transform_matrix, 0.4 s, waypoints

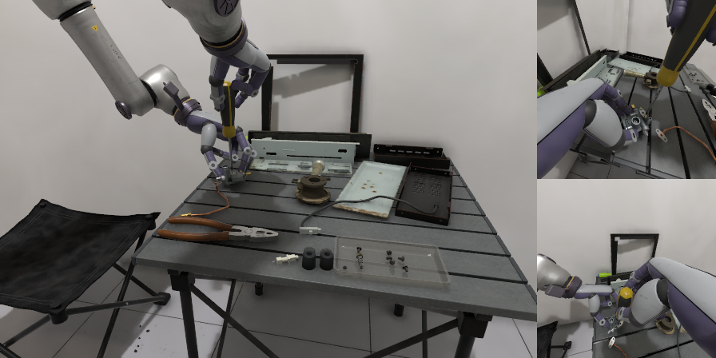R 569 20 185, 8 50 -86, 99 2 10, 19, tips 14 32 137, 24 69 138, 5 67 137, -11 28 71. L 601 62 23, -30 -55 -78, -88 48 0, 30, tips 17 -29 136, 24 -73 137, 5 -79 137, -11 -28 70. Camera 145 -487 320, 66 63 -40, 69 -72 -1
right matrix: -0.068 0.995 0.077 0.569 0.864 0.020 0.502 0.020 0.498 0.101 -0.861 0.185; gripper: 0.019; thumb: 0.014 0.032 0.137; index: 0.024 0.069 0.138; middle: 0.005 0.067 0.137; ring: -0.011 0.028 0.071
left matrix: -0.373 -0.878 -0.300 0.601 -0.687 0.479 -0.547 0.062 0.624 0.002 -0.781 0.023; gripper: 0.030; thumb: 0.017 -0.029 0.136; index: 0.024 -0.073 0.137; middle: 0.005 -0.079 0.137; ring: -0.011 -0.028 0.070

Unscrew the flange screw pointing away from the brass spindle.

right matrix: -0.068 0.995 0.078 0.571 0.864 0.020 0.502 0.021 0.498 0.102 -0.861 0.184; gripper: 0.005; thumb: 0.015 0.048 0.132; index: 0.024 0.062 0.137; middle: 0.005 0.059 0.134; ring: -0.011 0.028 0.072
left matrix: -0.372 -0.876 -0.306 0.599 -0.682 0.482 -0.550 0.061 0.629 0.004 -0.777 0.018; gripper: 0.015; thumb: 0.014 -0.050 0.130; index: 0.025 -0.068 0.136; middle: 0.004 -0.063 0.131; ring: -0.011 -0.028 0.071
